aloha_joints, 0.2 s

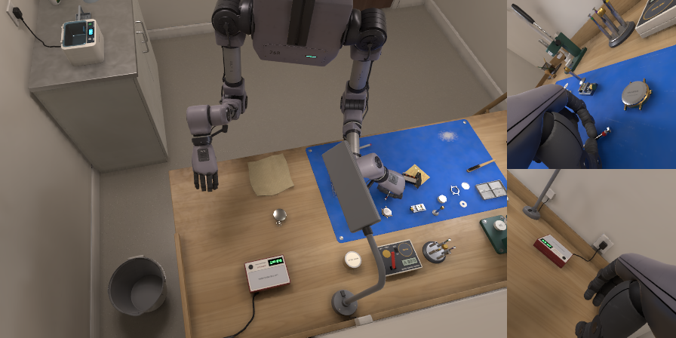R joints 6 -3 131 10 -87 -19, 484 -225 171, 26 0 -97, 91 34 24, 30, tips 15 24 124, 22 69 125, 5 69 125, -13 70 122, -33 71 109. L joints -5 8 100 -39 -92 70, 358 443 1, -16 19 -97, -26 -95 -15, 0, tips 16 -38 108, 21 -52 110, 5 -43 69, -11 -40 61, -27 -38 56. Torso joints 520. Base. Camera 965 -44 1178, -48 -4 -88, -13 99 2
[-0.089, 0.135, 1.737, -0.683, -1.609, 1.223, 0.00, 0.016, -0.038, 0.108, 0.021, -0.052, 0.110, 0.005, -0.043, 0.069, -0.011, -0.040, 0.061, -0.027, -0.038, 0.056, 0.097, -0.055, 2.294, 0.171, -1.523, -0.331, 0.31, 0.015, 0.024, 0.124, 0.022, 0.069, 0.125, 0.005, 0.069, 0.125, -0.013, 0.070, 0.122, -0.033, 0.071, 0.109, 0.520, 0.000, 0.000, 0.000]

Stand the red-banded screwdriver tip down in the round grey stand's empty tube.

[-0.086, 0.138, 1.754, -0.681, -1.624, 1.211, 0.00, 0.017, -0.043, 0.106, 0.021, -0.048, 0.106, 0.005, -0.043, 0.066, -0.011, -0.041, 0.058, -0.027, -0.038, 0.054, 0.097, -0.055, 2.294, 0.170, -1.523, -0.331, 0.32, 0.015, 0.024, 0.124, 0.023, 0.069, 0.126, 0.005, 0.069, 0.125, -0.013, 0.070, 0.122, -0.033, 0.071, 0.109, 0.520, 0.000, 0.000, 0.000]
